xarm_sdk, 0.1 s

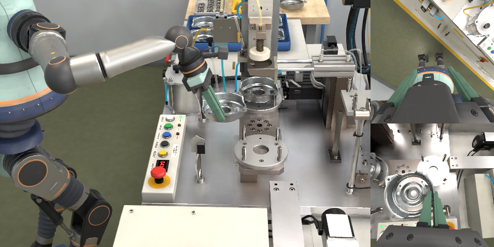R 265 -717 190, 26 -34 -90, -79 -62 1, 4. L 282 -39 382, 0 0 -100, 0 -100 0, 80. Camera -500 -1557 926, 51 66 -55, 77 -64 -5
right.set_servo_cartesian([265.0, -716.7, 189.6, 179.3, -25.3, -51.5])
right.set_gripper_position(39)
left.set_servo_cartesian([282.0, -39.4, 381.6, 180.0, 0.0, 0.1])
left.set_gripper_position(850)

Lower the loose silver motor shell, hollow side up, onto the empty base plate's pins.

right.set_servo_cartesian([256.9, -723.0, 193.2, 179.2, -25.2, -57.6])
right.set_gripper_position(0)
left.set_servo_cartesian([281.9, -39.2, 381.5, 180.0, 0.0, 0.0])
